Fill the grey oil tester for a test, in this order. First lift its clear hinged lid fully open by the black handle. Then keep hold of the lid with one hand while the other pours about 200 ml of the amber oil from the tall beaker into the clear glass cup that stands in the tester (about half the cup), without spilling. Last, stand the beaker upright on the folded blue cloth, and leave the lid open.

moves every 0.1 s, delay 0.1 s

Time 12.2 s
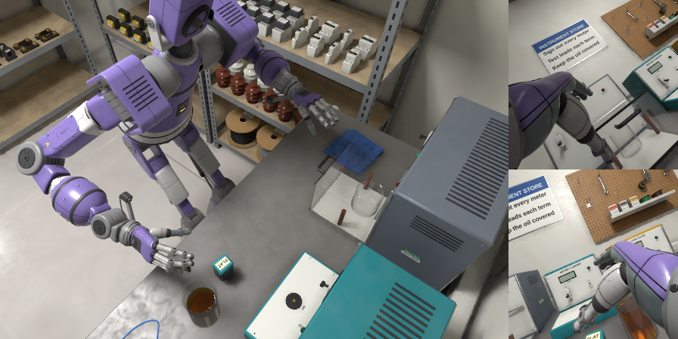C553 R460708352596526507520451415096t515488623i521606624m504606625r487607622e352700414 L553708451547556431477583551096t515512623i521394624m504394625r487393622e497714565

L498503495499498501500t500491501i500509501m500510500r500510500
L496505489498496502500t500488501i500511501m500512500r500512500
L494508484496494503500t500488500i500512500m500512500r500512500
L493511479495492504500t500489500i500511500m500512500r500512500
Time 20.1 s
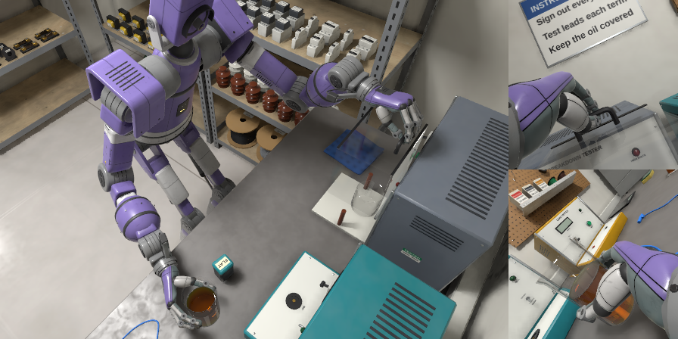C553 R469740326594514469468500405072t515504624i521591626m504592625r487593621e391736427 L591662398542567438446573543000t516459623i522447624m505452623r488450620e540704485

Ri499481499r500494500
Rm500489499
Rr500494500
hold
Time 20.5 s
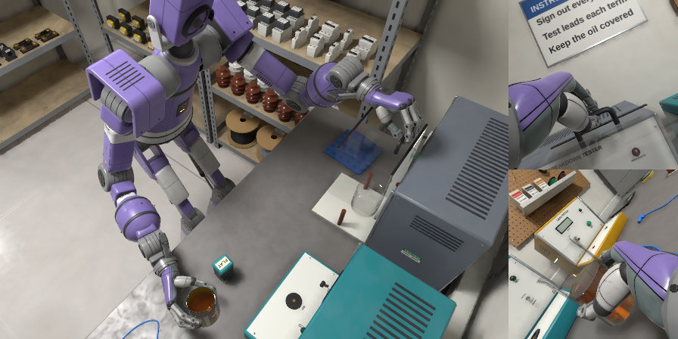C553 R469740326594514469468500405070t515505624i521590625m504591625r487592621e391736426 L591662398542567438446573543000t516459623i522447624m505452623r488450620e540704485

R499495500500499500500
R500488500500496500500
R501475500500493500500
R501462499500491500500e469480470
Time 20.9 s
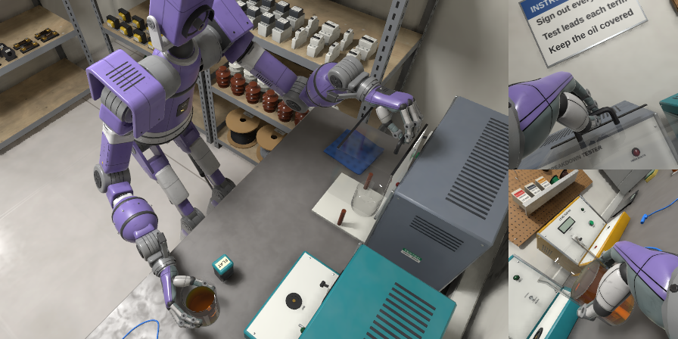C553 R469735326595515474473500404070t515505624i520590625m503591625r487592621e386733422 L591662398542567438446573543000t516460623i522447624m505452623r488450620e540704485

R505457503500489499500e468476466
R512458511500487499500e472474467
R522469521500487500500e485482477 Lt501486495m500505497
R532480531499488500500e499495488
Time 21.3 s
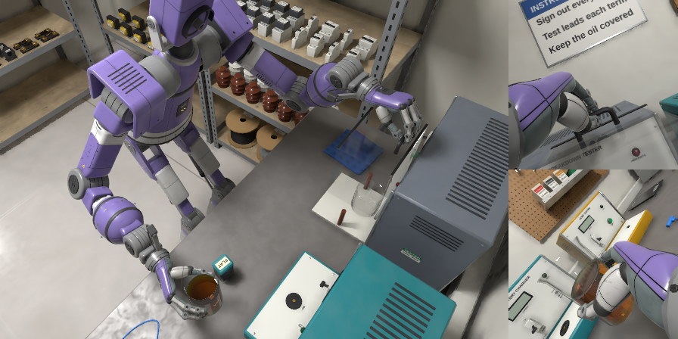C553 R475719330599514491490501400070t515505624i520590625m503591625r487592621e375724410 L591662398542567438446573543000t516460623i522447624m505452623r488450620e540704485

R536491538500490500500e510507499
R536495542500491500500e514511504
R535497541500491500500
R535500540500491500500t501533495r501493500
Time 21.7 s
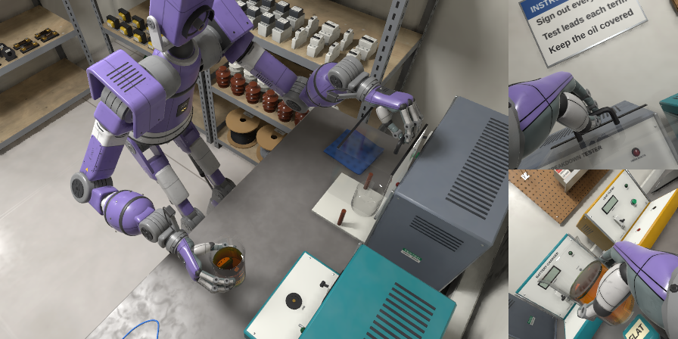C553 R490717347599514504504501400070t515505624i520590625m503591625r487592621e381728411 L591662398542567438446573543000t516460623i522447623m505452622r488450620e540704485

R537500542500491500500
R536500543499491500500
R536501545499491499500
R535503545500491500500 L498498501
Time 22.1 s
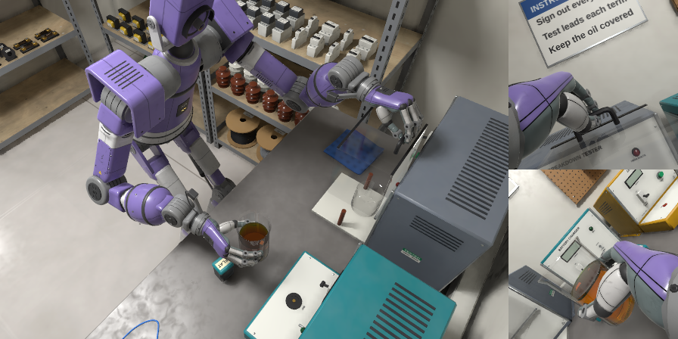C553 R506718366598514517517500401070t514505624i520590625m503591625r487592621e391734415 L591662398542567438446573543000t516460623i522447623m505452622r488450620e540704485

R534503545500491500500e522509508
R533504544500491500500e521508508
R532507543500492500500e523508511
R534510544500492500500
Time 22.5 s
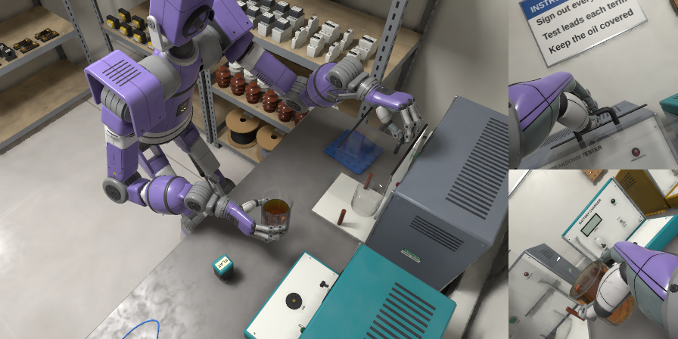C553 R521720385595514528529500404070t514505624i520590625m503591625r487592621e401738420 L591662398542567438446573543000t516459623i522447623m505452622r488450620e540704485

R533511543500492500500
R531510543500492500500
R529510544500492500500
R529510545500492500500
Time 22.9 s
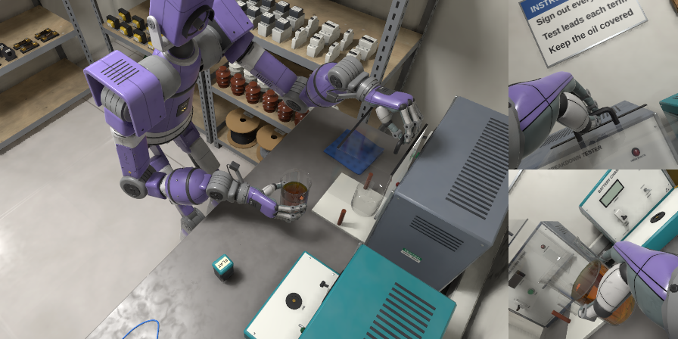C553 R534725404591514539539500408070t514505624i520590625m503591625r487592621e411740426 L591662398542567438446573543000t516459623i522447623m505452622r488450620e540704485

R530510546500492500500
R529507545500492500500
R529507545500492500500e524499509
R530507542500492500500t503533496i501481499
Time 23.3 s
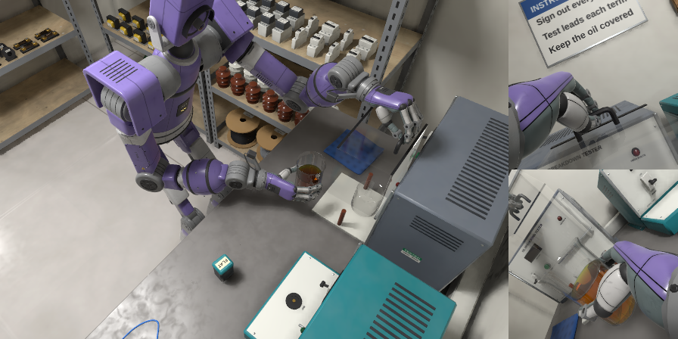C553 R547729423586514549550500413070t514505624i520590625m503591625r487592621e422741432 L591662398542567438446573543000t516460623i522447623m505452622r488450620e540704485

R531506538502494502500e529497509
R533505532506497505500e533496512
R529501521509501507500e531494513
R523497507511505509500e527494513
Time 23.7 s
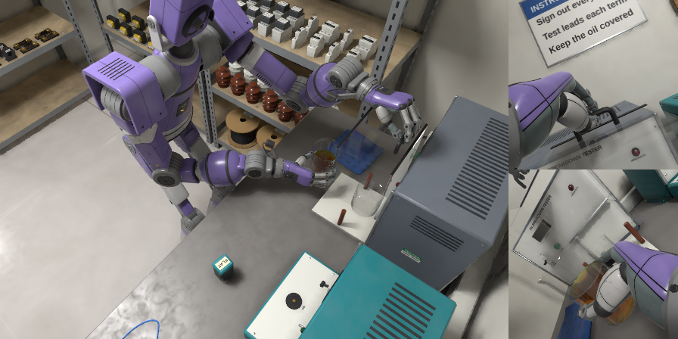C553 R561732437583514555554510416070t514505624i521590625m504591625r487592621e435739437 L591662398542567438446573543000t516460623i522447623m505453622r488450620e540704485

R515494495511508510500e522494511
R512495491511509511500e521493508
R512495491511509511500e522492504
R512495492511509512500e524491501 Li498509496m500505496
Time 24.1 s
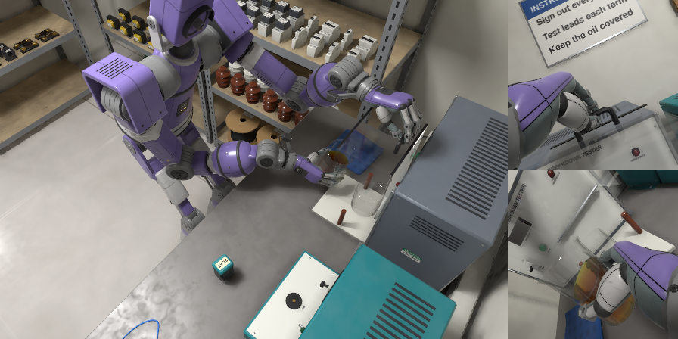C553 R567730434586519547540531414070t514505624i521590625m504591625r487592621e444736440 L591662398542567438446573543000t516460623i522447623m505453622r488450620e540704485

R511496493511508512500e524490498
R510497493510507512500e524490495
R509498494509507512500e523490492
R508498495509507512500t504533496e523489490
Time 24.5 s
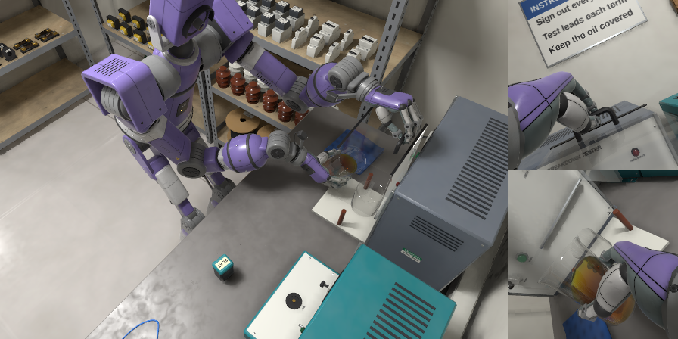C553 R572730431587527541524550417070t514505624i521590625m504591625r487592621e454732438 L591662398541567438446573543000t515459623i520448623m504453622r488450620e540704485

R507498496508506510500e520489490
R505498496506504508500t503536495i500478499m500487499r500494501e516490491
R502498498504502506500e511493494
hold
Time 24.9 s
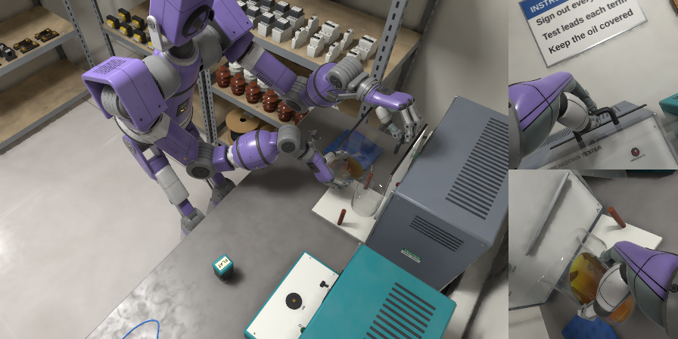C553 R574730429586534538512560421070t515506624i521590625m504591625r487593622e460728435 L591662398541567438446573543000t515460623i520448623m504453622r488450620e539704485

Rr501495500
hold
R500498500
hold
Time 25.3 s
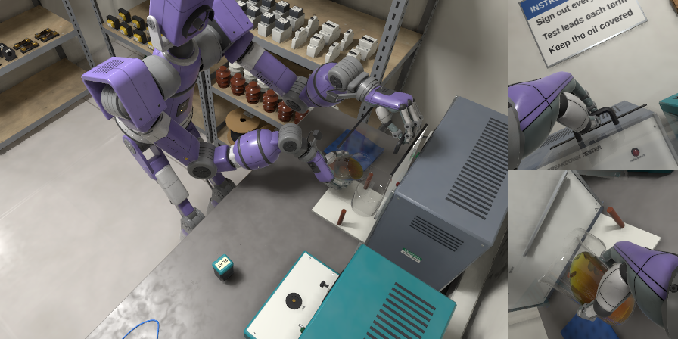C553 R574730429586534538511560421070t515506624i521590625m504591625r487593622e461728435 L591662398541567438446573543000t515459623i520448623m504453622r488450620e540704485

hold
hold
hold
hold
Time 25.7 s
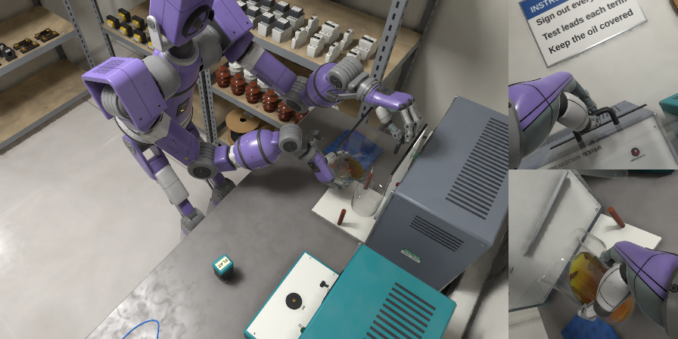C553 R574730429586534538511560421070t515506624i521590625m504591625r487593622e461728435 L591662398541567438446573543000t515460623i520448623m504453622r488450620e540704485

hold
hold
hold
hold
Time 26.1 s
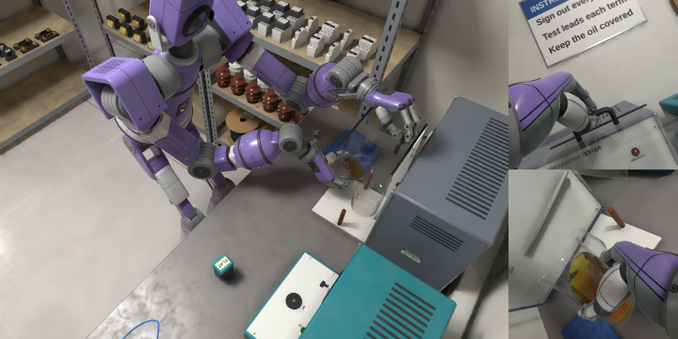C553 R574730429586534538511560421070t515506624i521590625m504591625r487593622e461728435 L591662398541567438446573543000t515459623i520448623m504453622r488450620e540704485

R501497498504501504500e507495492 Lt500486495i500509496m501505497
R503494496509501507500e514490484
R503492497511500508500e515488481
R500494500511499508500e513490483
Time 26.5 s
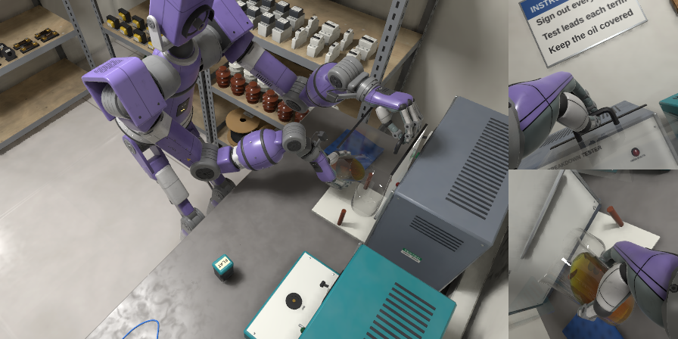C553 R575729428583537541506568427070t515506624i521590625m504591625r488593622e465725430 L591662398541567438446573543000t515460624i520448623m505453622r488450620e539704485

R499494501509500506500e510491486
R499495500506500505500e507493489
R500496500504500504500e506494491
R500497500503500503500e504495492
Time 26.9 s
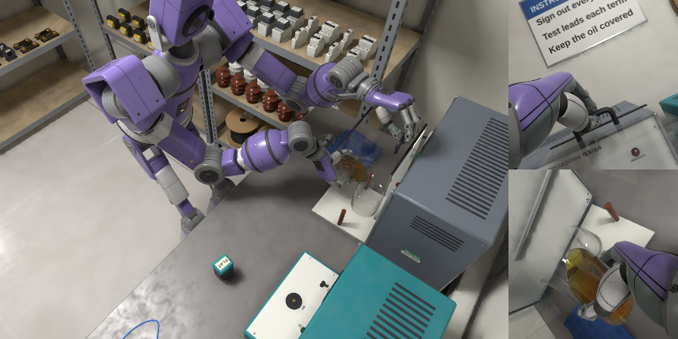C553 R575727428580538545500576435070t515506624i521590625m504591625r488593622e468722425 L591662398542567438446573543000t515460624i520448623m505453622r488450620e540704485

R499497500503500502500
R498497500503499502500e501497492
Re501497490
R499498501502500501500e502497490
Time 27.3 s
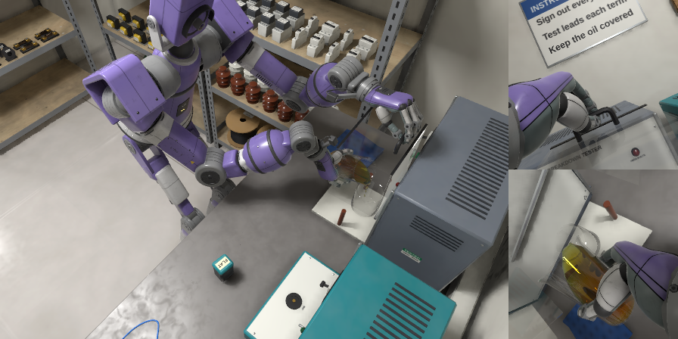C553 R575727428579539547499578438070t515506624i521590625m504591625r488593622e469720421 L591662398541567438446573543000t515460624i520448623m505453622r488450620e540704485

R500497502502500502500e503496492
R500498500502500502500e503496492
R500496500502500502500e502495492
R499497500503500502500e502495492
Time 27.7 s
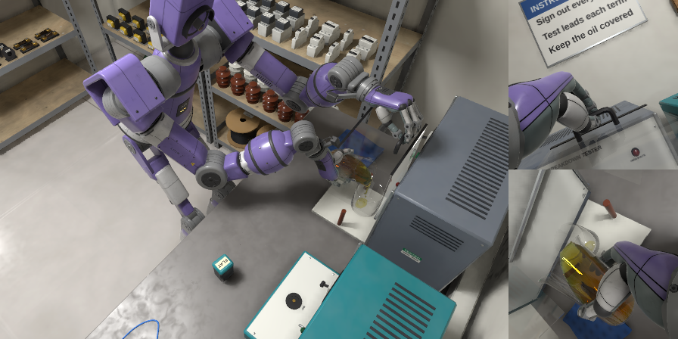C553 R575726428578539548496580440070t515506624i521590625m504591625r488593622e470719418 L591662398541567438446573543000t515460624i520448623m505453622r488450620e540704485

Re502495492
R499497500502500502500
R499497500502500502500e502496492
R499497500503500502500e502495491
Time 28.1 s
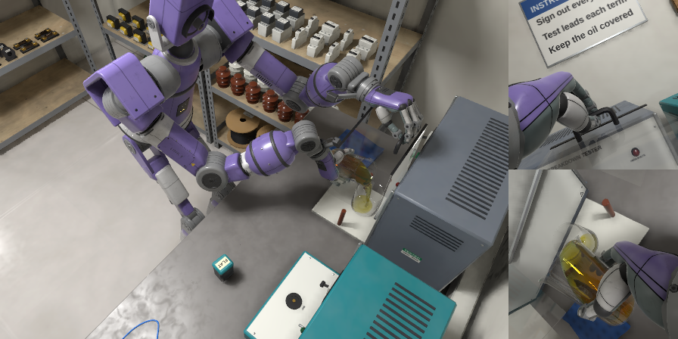C553 R575725429577539550494582443070t515506624i521590625m504591625r488593622e471717415 L591662398541567438446573543000t515460624i520448623m505453622r488450620e540704485

R499497499e502495490
R500496500502500501500e502495492
R499498500503500502500e502495492
R499497500503499502500e502495493
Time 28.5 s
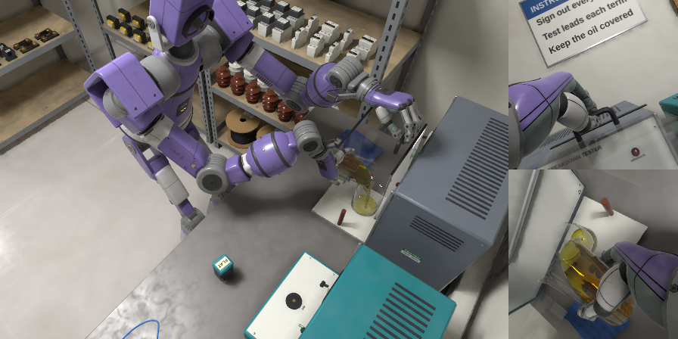C553 R575725428577539551492584446070t515506624i521590625m504591625r488593622e472715412 L591662398541567438446573543000t515460624i520448623m505453622r488450620e540704485

R499498500502499502500e502495493
R500498500502500502500e502495493
R500497500502500502500e502494493
R500497500502500501500e501494493
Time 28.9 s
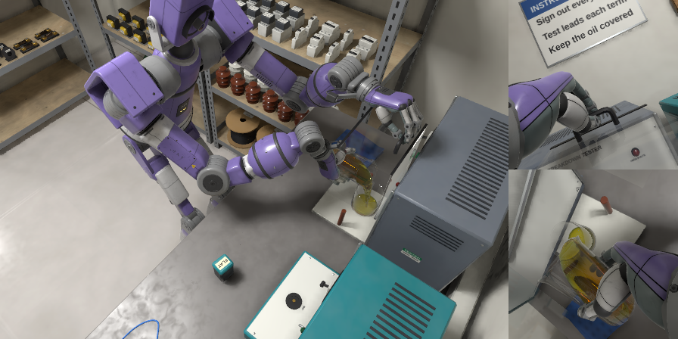C553 R575724428575540552490586449070t515506624i521590625m504591625r488593622e473713409 L591662398541567438446573543000t515460624i520448623m505453622r488450620e540704485

R499497500502500501500e501494493
R499498500502500502500e501495493
R499498499502500502500e502495493
R500498499503500502500e502494494
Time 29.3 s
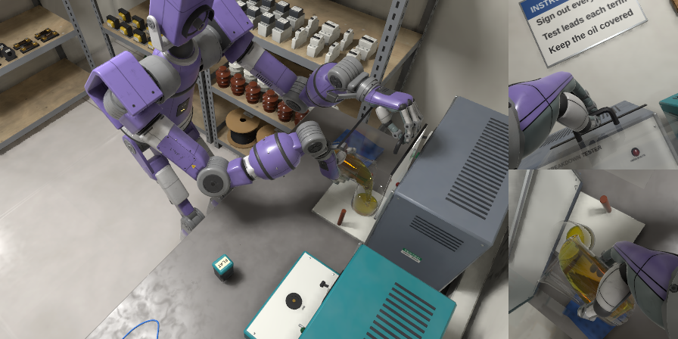C553 R575724428575540554488587452070t515506624i521590625m504591625r488593622e474710406 L591662398541567438446573543000t515460624i520448623m505453622r488450620e540704485

R500497499503500502500e502493494
R500497500502500502500e502493494
R500497500502500502500e502494493
R500498500502500502500e502494494 Le502498502
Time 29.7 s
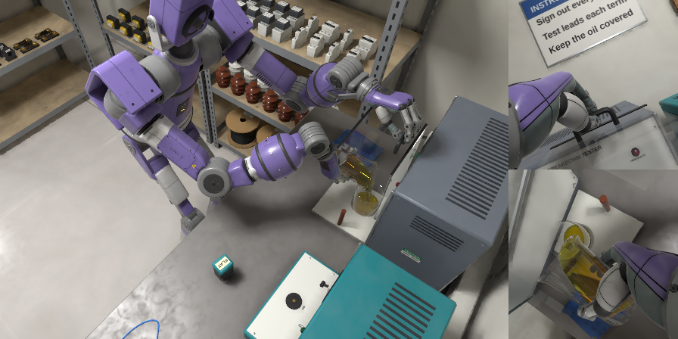C553 R576723428574540555486588455070t515506624i521590625m504591625r488593622e474708403 L591662398542567438446573543000t515460624i520448623m505453622r488450620e540704485

R499497500502500501500e501494494
R499497500502500501500e501494494
Re501495494
hold
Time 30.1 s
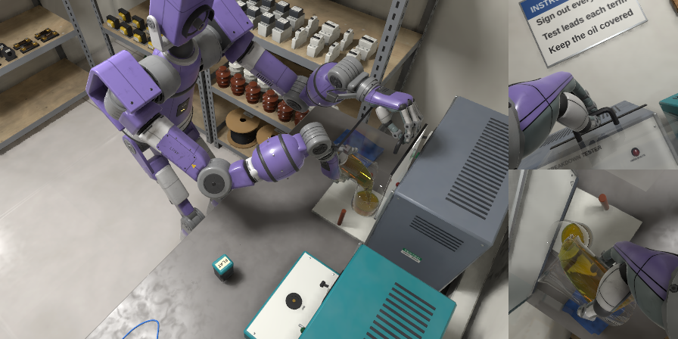C553 R576723428573539556484589458070t515506624i521590625m504591625r488593622e475706401 L591662398541567438446573543000t515460624i520448623m505453622r488450620e540704485

hold
hold
hold
hold
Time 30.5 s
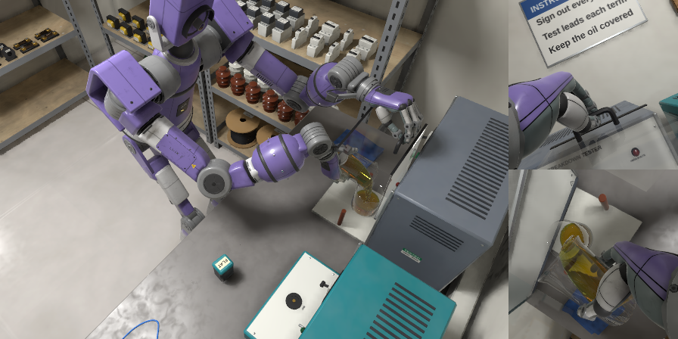C553 R576723428573539556484589457070t515506624i521590625m504591625r488593622e475705401 L591662398541567438446573543000t515460624i520448623m505453622r488450620e540704485

hold
hold
R499500501498500499500e498498495
R499502501495500496500e496499492
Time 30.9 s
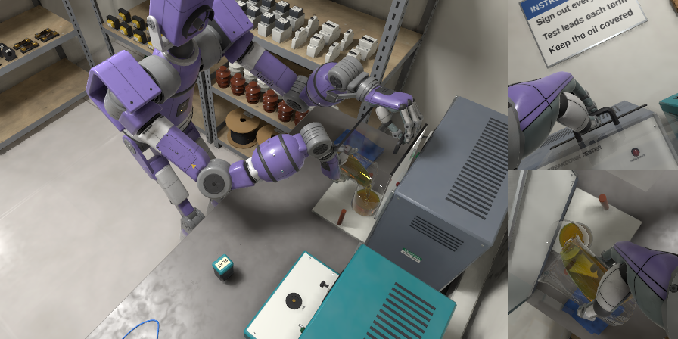C553 R576723428573540556485589457070t515506624i521590625m504591625r488593622e475705400 L591662398541567438446573543000t515460624i520448623m505453622r488450620e540704485

R499504501491500494500
R499506501488500492500
R499507501487500490500
R499508500487500490500
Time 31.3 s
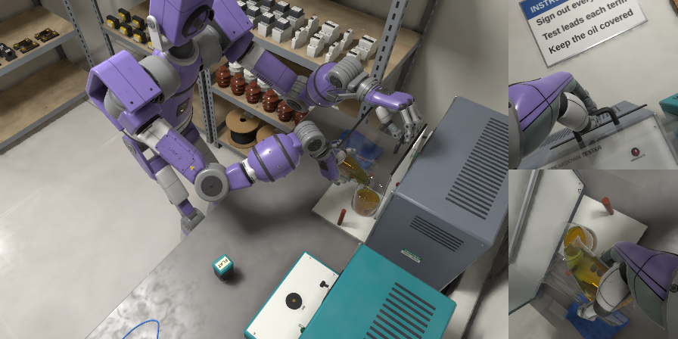C553 R576726428578539549495582443070t515506624i521590625m504591625r488593622e472708399 L591662398541567438446573543000t515460624i520448623m505453622r488450620e540704485

R499507500486500490500
R499505500487500491500
R499504501490500492500e494505498
R499504501492500494500e495503498
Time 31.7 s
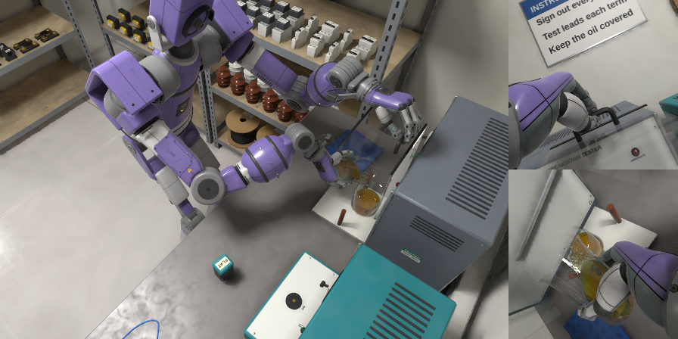C553 R576728428583537542505570429070t515506624i521590625m504591625r488593622e468711398 L591662398541567438446573543000t515460624i520448623m505453622r488450620e540704485

R499501501495500496500
hold
hold
hold
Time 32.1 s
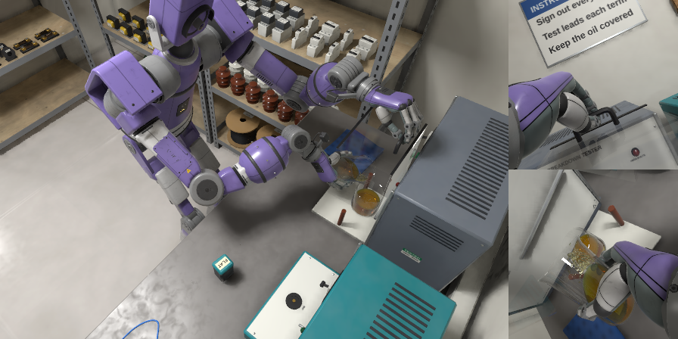C553 R576729428584536541507567426070t515506624i521590625m504591625r488593622e467712398 L591662398541567438446573543000t515460624i520448623m505453622r488450620e540704485

hold
hold
Li501508497m500504498
R498500501498500499500
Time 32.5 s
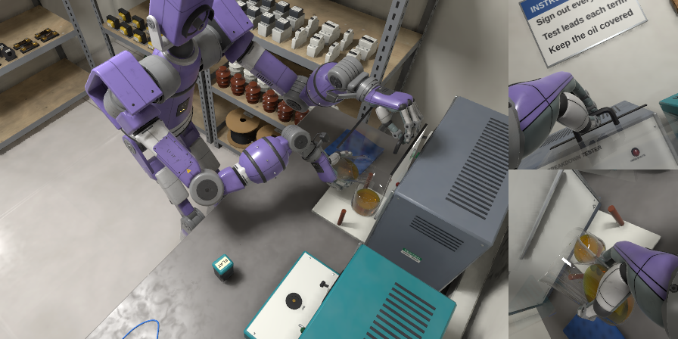C553 R576729428584536541507567426070t515506624i521590625m504591625r488593622e467712398 L591662398541567438446573543000t515460624i520448623m505453622r488450620e540704485

R497500501495500497500
R494501503492500494500 Lt498485494i499507497m499501500
R492502505489500492500
R490503507486500490500
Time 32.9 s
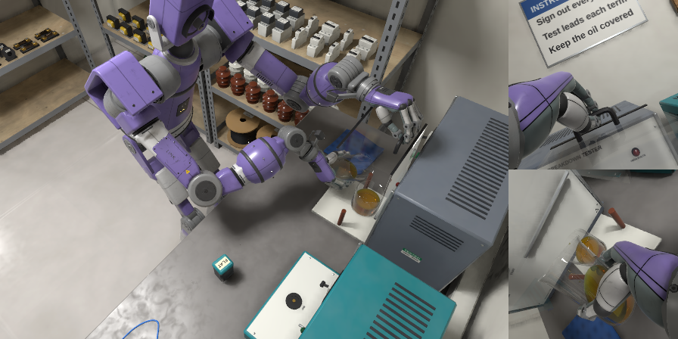C553 R574730429587534537512557419070t515506624i521590625m504591625r488593622e465714399 L591662398542567438446573543000t514460624i521448623m504453623r488450620e540704485

R489501509485500489500e487517508 Li499508497
R487501510485500489500e483521512 Lt499485494
R486501510485499489500e481521514 Li500509496
R487501510486497488500e481517508 Li500509496
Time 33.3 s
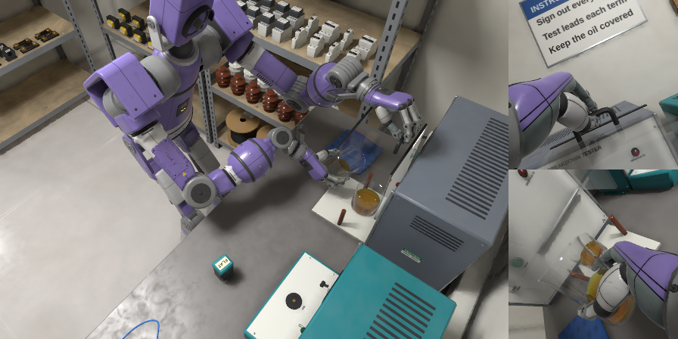C553 R569730432591527531520535409070t515506624i521590625m504591625r488593622e458722403 L591662398541567438446573543000t514460624i521448624m504453623r488450620e540704485

R489502511488493489500e481513502
R490502511489490489500e480511499 Li499508496
R489501511490488489500e479509497 Lt500485494
R491502514490487490500e482508497
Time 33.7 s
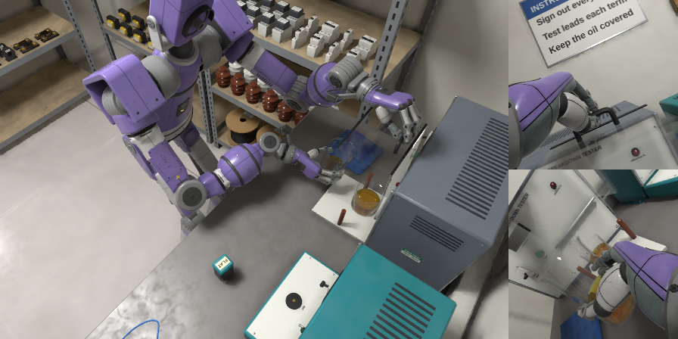C553 R565731437590518539536515408070t515506624i521590625m504591625r488593622e450727403 L591662398542567438446573543000t514460624i521449623m504453623r488450620e540704485

R496501518491487491500e489507502
R506500525493486493500e500504508
R518496534496484496500e512500515
R528492540498483498500e526493516
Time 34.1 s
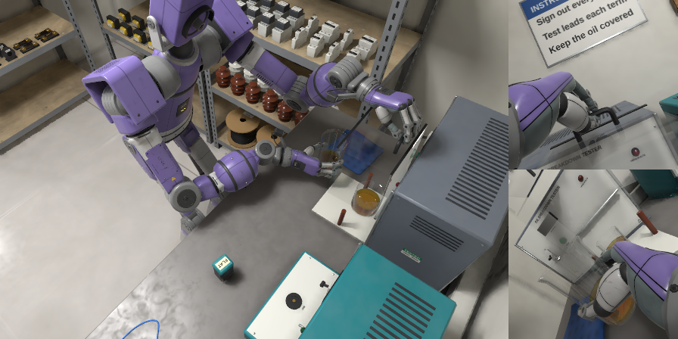C553 R567731448582514555556501417070t515506624i521590625m504591625r488593622e450729406 L591662398542567438446573543000t514460624i521449623m504453623r488450620e540704485

R533491542500483499500e538482511
R536493539500484500500e545474507
R538496530500485500500e543472512
R535501520500489500500e533480520
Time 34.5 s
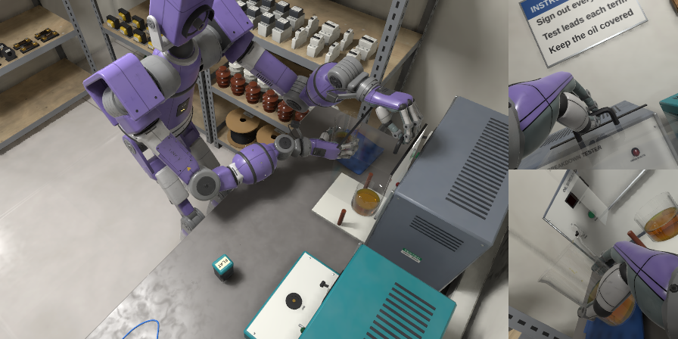C553 R581729465567514573574500433070t515506624i521590625m504591625r488593622e466720411 L591662398542567438446573543000t514460624i521448623m504453623r488450620e540704485

R527508510500493501500
R516514504500497501500
R508513500
R502510500
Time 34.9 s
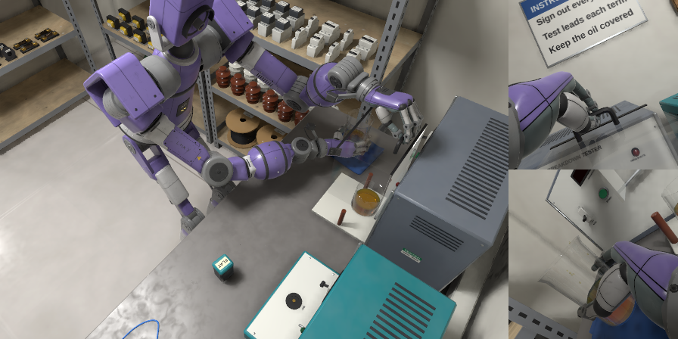C553 R589733468561514578579500438070t515506624i521590625m504591625r488593622e471719422 L591662398542567438446573543000t514460624i521449623m504453623r488450620e540704485

R500504500 Lt501485495
R500501500
hold
Lt501484494
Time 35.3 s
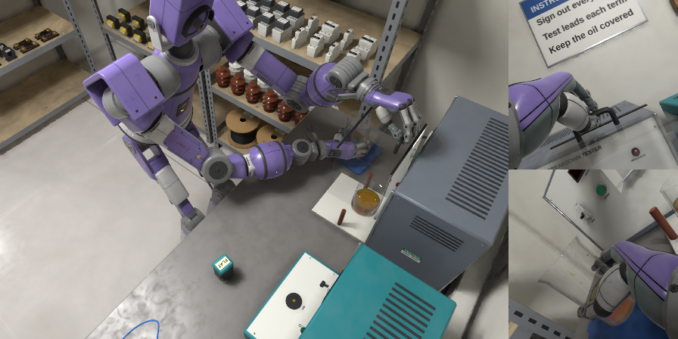C553 R589734468561514578578500438070t515506624i521590625m504591625r488592621e471719423 L591662398542567438446573543000t515460624i521448623m504453623r488450620e540704485

hold
hold
R499500499t501527497i499484499m500491499r500496500 L499499501t501488496i499507498
R498500499t500509500i500494500m500497500r500499500 Lt500496499i500502499m500501500
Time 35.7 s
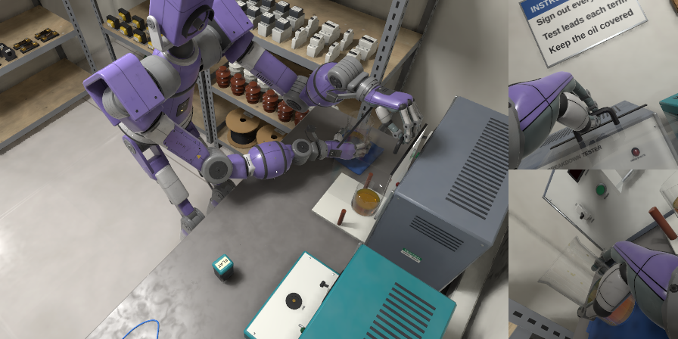C553 R589734468562514578578500438070t515506624i521590625m504591625r488592621e471719423 L591662398542567438446573543000t515460624i521448624m504453623r488450620e540704485

R498500498t500499500i500501500m500501500r500501500 Lt500501500i500499500m500499500
R498500498t500499500i500501500m500501500r500501500 Lt500501500r500498500
R498500498t500499500i500502500m500502500r500502500 Lt500502500i500498500m500497500r500497500
R497500498t500499500i500502500m500502500r500503500 L499498501t500502500i500498500m500497500r500496500
